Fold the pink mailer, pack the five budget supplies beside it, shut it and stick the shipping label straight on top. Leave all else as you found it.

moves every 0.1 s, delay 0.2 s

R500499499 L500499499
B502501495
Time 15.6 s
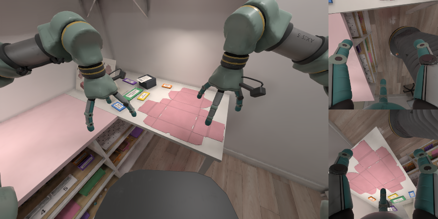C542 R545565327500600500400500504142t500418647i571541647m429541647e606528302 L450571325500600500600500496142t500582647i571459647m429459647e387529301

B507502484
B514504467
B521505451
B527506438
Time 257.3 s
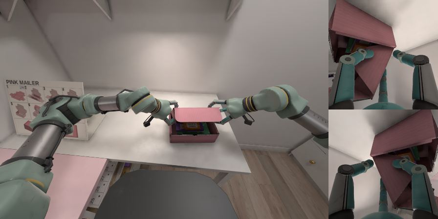C542 R563597354452573549417479449051t500466647i529517646m472517646e633573272 L507597353546573551414521547052t500534647i530483646m470483647e411565320

R499500498499498499500i501503501m500499501 L499500499500503501500
R500501496499495496500 L499500498499507504500i500497501
R501501495499490493500 L498500499498513507500
R502501497499485489500m501501499 L496500499498517511500
R502501499499481486500 L495500500498520514500i499498500
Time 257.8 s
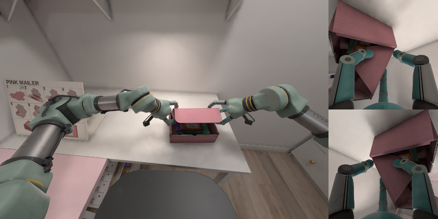C542 R563598353452575546418482445052t500466647i530517647m470516648e633572273 L507598352546575547417518553053t500534647i531482647m470483646e411564320

R502501500498479484500 L495500501499522516500
R501500501498480485500 L497500501498520514500
R501500501497483488500 L497499501498517511500i498500499
R500500500498488492500i499499499m504501499 L498499500498511507500i499502499m503500500
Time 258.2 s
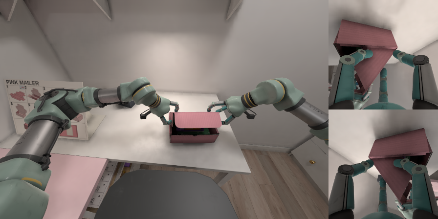C542 R564598353456582535429492430054t500466647i531518647m469517647e631569277 L506598352544583536428508569053t500534647i530481647m470483646e411559320

Ri499498499 L498499499499506504500
hold
Ri500499500m505501499 Lm503499500
hold
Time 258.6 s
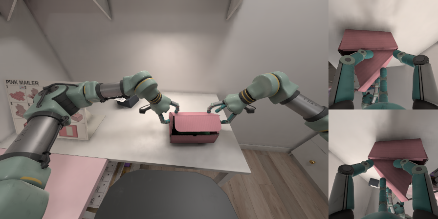C542 R564599353459587528438496421053t500466647i529518646m469517646e629566281 L506598352541587529437504577052t500534647i529482646m471483647e413555321

hold
L499497500t500501500i501500500m501499499
Rm504500500 L497487501t500509500i508496500m493494499
L496474501500501501500t500516500i514493500m485490499
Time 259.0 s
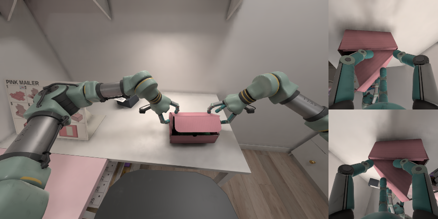C542 R564599353459587528438496422052t500466647i530517646m470517646e629566282 L505598352541587529437504577051t500534647i529482646m471483647e413555321

Rm504500500 L498459499502506507500i513493500m485492500
L504449494504512513500m490496500
Rm504500500 L513445487506519521500
L521448480507522525500
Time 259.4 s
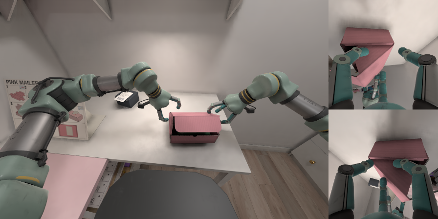C542 R564599353459587528438496422052t500466647i530517646m471517646e629566282 L505588352537589528441499581082t500549647i542476646m458475646e415545322

L531462474506524526500
L539479470504523524500
L544495468502521521500
L546505469501518518500
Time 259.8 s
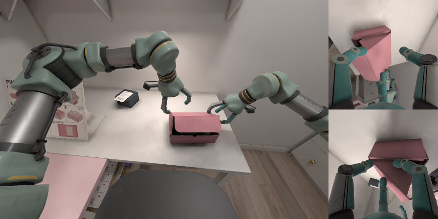C542 R564599353459587528438496422052t500466647i530517646m470517647e629566282 L512575346520594527464481591084t500550647i543475646m457475646e428528322

L542508471500516515500
L537508474500514513500
L527506479500511510500
L518504485500507507500
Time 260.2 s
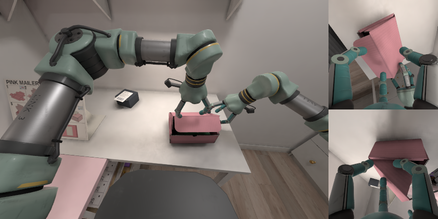C542 R564599353459587528438496422052t500466647i530517646m470517647e629566282 L526576337505597525489475596084t500550647i543475646m457475646e450519320

hold
L503500496
Rm505500499 L500499498500501500500
hold
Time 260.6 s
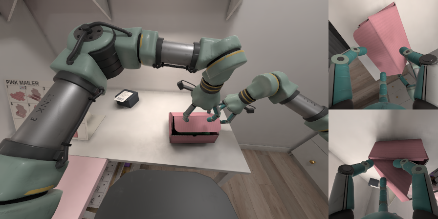C542 R564599353459587528438496422052t500466647i530517646m470517647e628566282 L532578332499597525498475597084t500550647i543475646m457475646e462517318

hold
Rm504500499
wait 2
L498513499
L498526499
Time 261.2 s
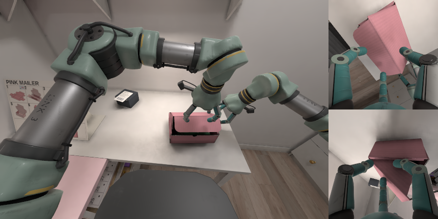C542 R564599353459587528438496422052t500466647i530517646m470517647e629566282 L533578332500597525499475597084t500550647i543475646m457475646e463517318

L497530499
L498523499501500499500
L498517499507500499500
L499516499513500500500
